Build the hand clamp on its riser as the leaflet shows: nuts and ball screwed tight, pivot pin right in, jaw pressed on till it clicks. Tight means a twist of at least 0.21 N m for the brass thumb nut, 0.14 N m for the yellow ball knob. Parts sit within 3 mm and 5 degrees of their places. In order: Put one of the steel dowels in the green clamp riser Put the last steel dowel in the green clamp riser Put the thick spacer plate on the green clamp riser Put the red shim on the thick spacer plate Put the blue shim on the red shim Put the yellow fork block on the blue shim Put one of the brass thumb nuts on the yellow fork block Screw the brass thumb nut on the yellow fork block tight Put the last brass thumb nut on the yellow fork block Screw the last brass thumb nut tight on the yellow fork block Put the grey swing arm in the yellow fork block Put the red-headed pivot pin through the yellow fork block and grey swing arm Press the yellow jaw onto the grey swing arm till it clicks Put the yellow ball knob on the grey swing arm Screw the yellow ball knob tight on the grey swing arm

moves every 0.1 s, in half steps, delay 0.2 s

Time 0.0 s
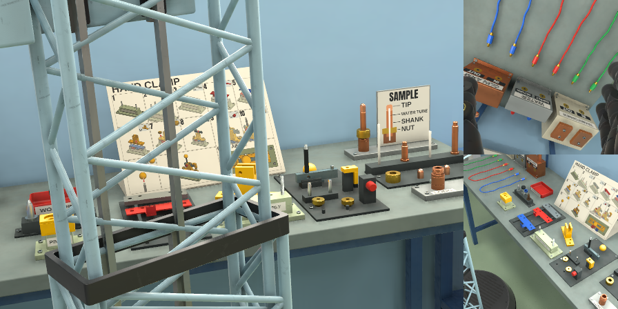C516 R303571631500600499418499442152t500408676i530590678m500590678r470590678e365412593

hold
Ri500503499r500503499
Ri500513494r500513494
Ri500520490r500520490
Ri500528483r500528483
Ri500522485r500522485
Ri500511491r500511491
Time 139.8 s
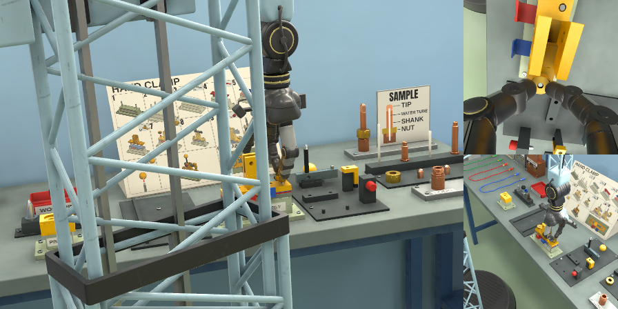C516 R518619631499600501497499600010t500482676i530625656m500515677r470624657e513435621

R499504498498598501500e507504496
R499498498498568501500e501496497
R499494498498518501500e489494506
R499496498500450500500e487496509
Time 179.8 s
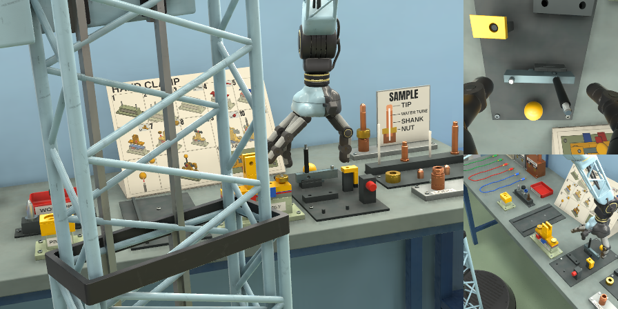C516 R542628674495600497403495478119t500428676i530624657m500570678r470625657e540466607

hold
hold
R500518500
R500538500
R499546498
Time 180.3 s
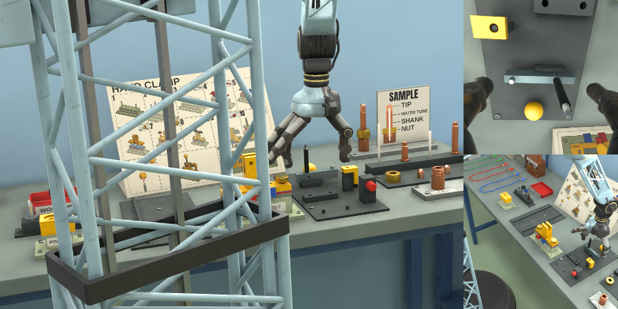C516 R542628674496600498402495478119t500428676i530624657m500570678r470625657e540467608

R502536499
R502520499
hold
R500500500
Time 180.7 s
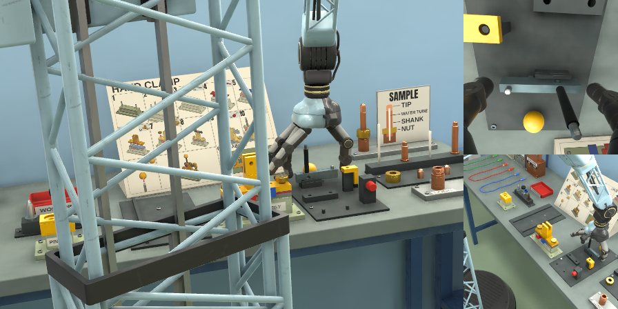C516 R542637674495600497402495479119t500428676i530624657m500570678r470625657e539474609

Rt500503500m500499500
Rt500506500m500496500
hold
Rt500503500m500496500
Rm500496500
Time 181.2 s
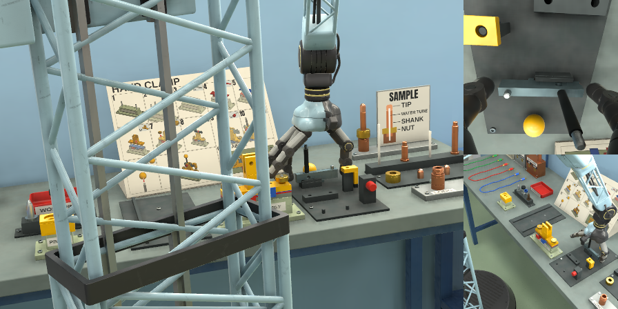C516 R542637674495600498402495479112t500432676i530624657m500567678r470625657e539474609

Rt500501500m500496500
Rt500502500m500496500
Rt500503500m500496500
Rt500504500m500501500
Rm500501500
Rt500503500
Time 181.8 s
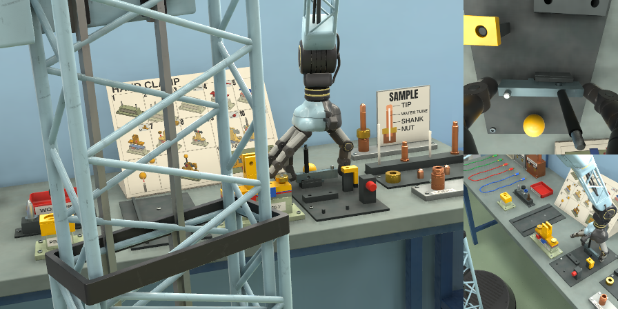C516 R542637674495600498402495479105t500434676i530624657m500563678r470625657e539474609

Rt500503500
Rt500503500
Rt500503500i500500501m500493500r500499501
Rt500515500i500496503m500473499r500495504
Rt500527498i500493506m500456494r500493506
Rt500532497i500493506m500452492r500492506
Rt500534496i500492506m500451491r500492506
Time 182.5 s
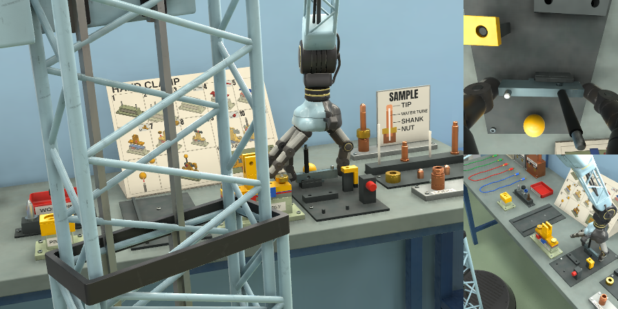C516 R542637674495600498402495479100t500438676i530622659m500561678r470622659e539474609

Rt500535496i500492506r500492506
Rt500534496i500492506r500492505
R500494500i500492505r500492505
R498486501i500492505r500492505
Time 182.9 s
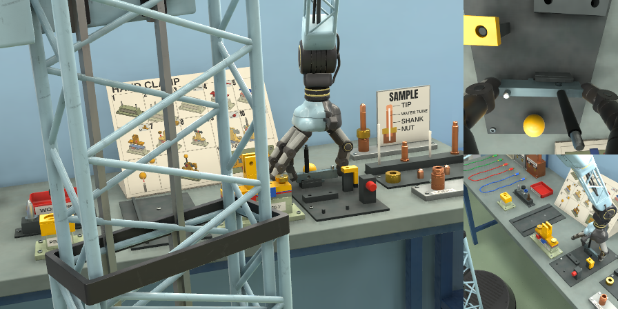C516 R542637674496600498402495479098t500439676i530613666m500560678r470612666e539474609

R498478501i500492505r500492505
R498470501i500492505r500492504
R500470500i500492504r500491504
hold
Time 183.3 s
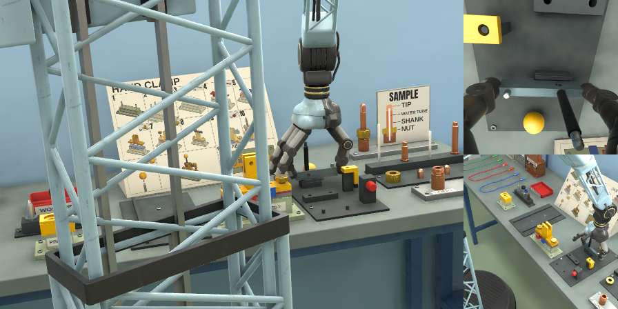C516 R542634674496600498402495478098t500439676i530604672m500560678r470603672e539470609

hold
Ri500497501r500498501
hold
R498492496
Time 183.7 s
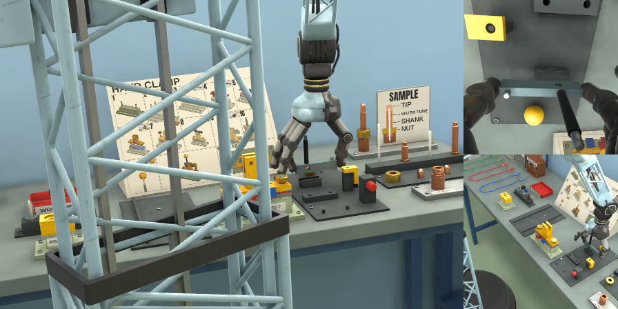C516 R542632674496600498402495479098t500439676i530597676m500560678r470595675e539469608

R492466489
R483436477
R466422455
R450426434
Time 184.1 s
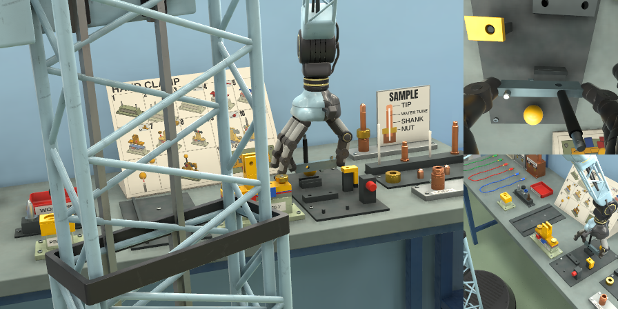C516 R541626672496600498402495479098t500439676i530595676m500560678r470594676e539462607

R440436423
R439440421
R436444419
R436444419
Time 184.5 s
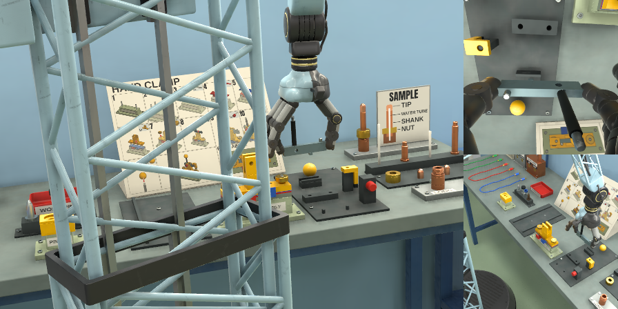C516 R530612658496600498402496479098t500439676i530595676m500560678r470594676e534441606

R436446419
R437448418498500501500
R436454416
R437464418
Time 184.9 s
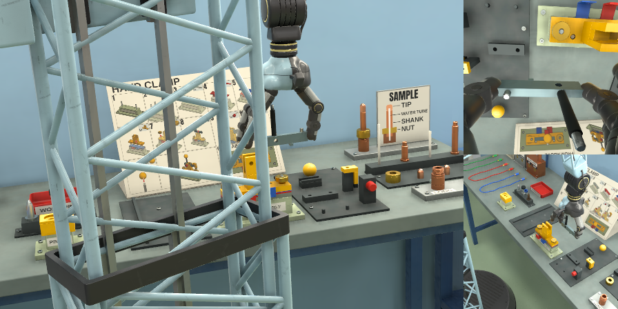C516 R518602642496600499402496479098t500439676i530595676m500560678r470594676e524423606

R451498435
R468528458
R485532481
hold
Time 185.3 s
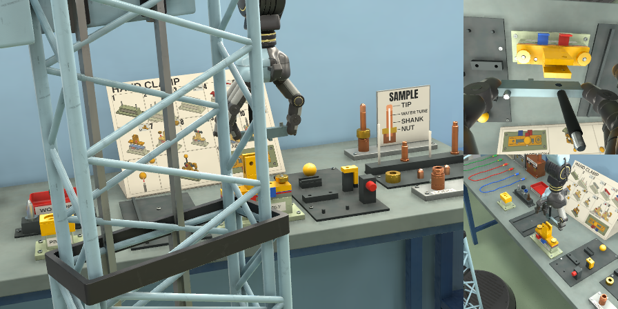C516 R508599629496600499402496479098t500439676i530595676m500560678r470594676e512417612

hold
hold
hold
R501510502
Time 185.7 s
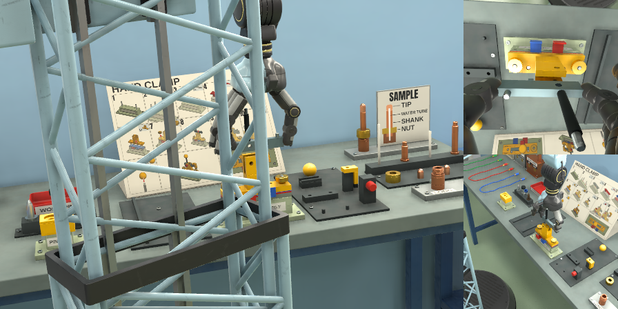C516 R507602627496600498402495479098t500439676i530595676m500560678r470594676e511419614

R500518500501500502500
R499520498
R499514498
hold
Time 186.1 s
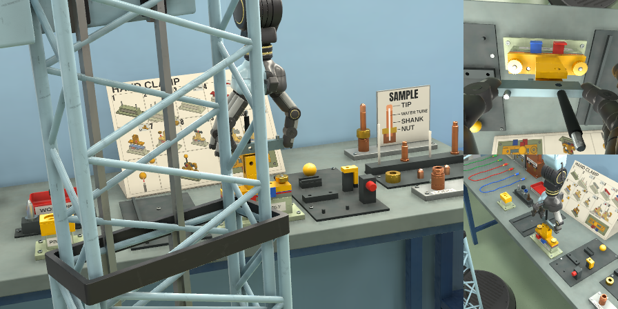C516 R507605628495600498402495479098t500439676i530595676m500560678r470594676e512422615

hold
R500498500
hold
hold
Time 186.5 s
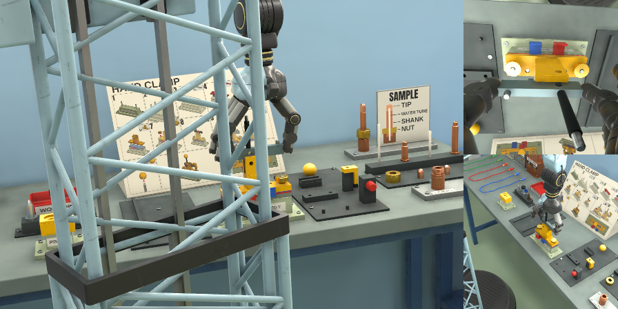C516 R507606628495600498402495479098t500439676i530595676m500560678r470594676e511423616

R499512498
R499522498
R497524499498500501500
R496518500t500524498m500465495
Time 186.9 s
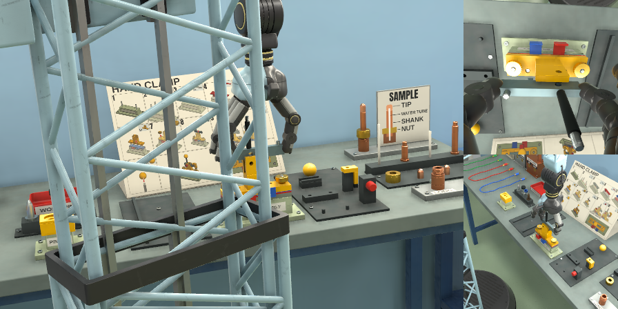C516 R507609627495600498402494479092t500441676i530595676m500557678r470594676e511425618

R495512498t500508500m500488500
R495508498t500499500i500502499m500501500r500502499
Rt500499500
hold
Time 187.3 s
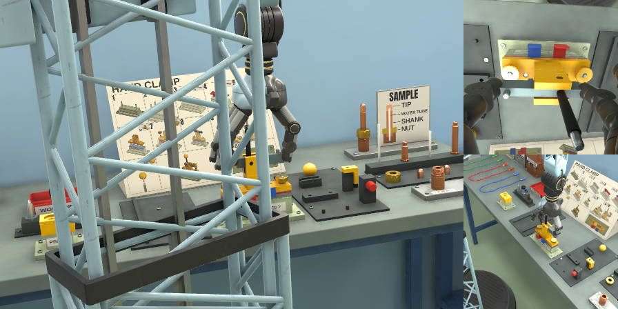C516 R507611628495600498402494479096t500439676i530595676m500558678r470595676e510427620

Rt500500501m500499500
Rt500499501m500501501
Rt500494501i500510495m500505501r500510495
Rt500490500i500514492m500509500r500515492
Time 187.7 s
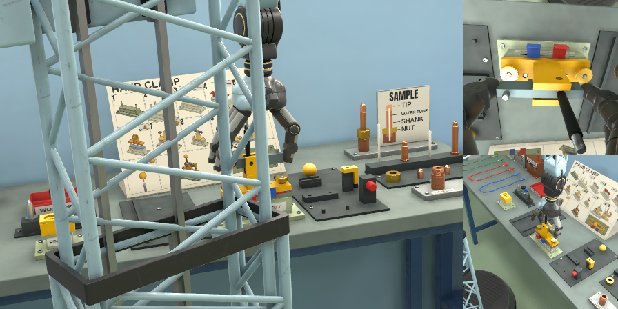C516 R506611628495600498402494479102t500436676i530596675m500561678r470596675e510428620

Rt500486500i500519488m500510500r500519489
Rt500491499i500517489m500506499r500517489
Ri500514490r500513491
Rt500500499i500508494r500508494
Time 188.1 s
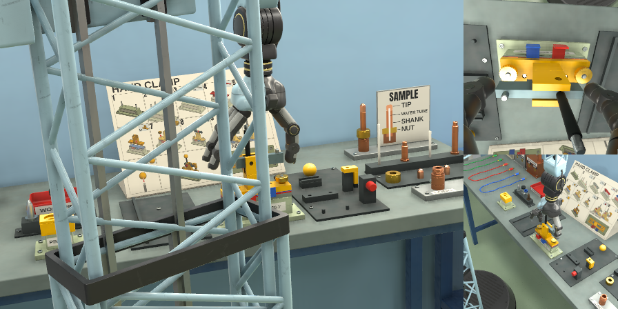C516 R506612628494600498402494479122t500425677i530612666m500570679r470613666e510428620

Rt500502500i500503497r500504496
Rt500502500i500503497
R500498496t500502500i500503497r500502498
R504496478t500502500i500504496r500505496
